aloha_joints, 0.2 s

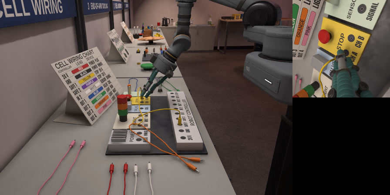R joints 84 -46 57 119 -34 -37 47, 492 -344 85, 57 1 -82, -42 -85 -31, 16. Torso joints 851. Base. Camera 474 678 475, 1 -93 -37, -100 0 -2
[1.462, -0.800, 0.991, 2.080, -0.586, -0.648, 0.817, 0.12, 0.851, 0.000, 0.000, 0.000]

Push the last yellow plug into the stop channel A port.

[1.465, -0.804, 1.009, 2.075, -0.566, -0.659, 0.802, 0.07, 0.851, 0.000, 0.000, 0.000]
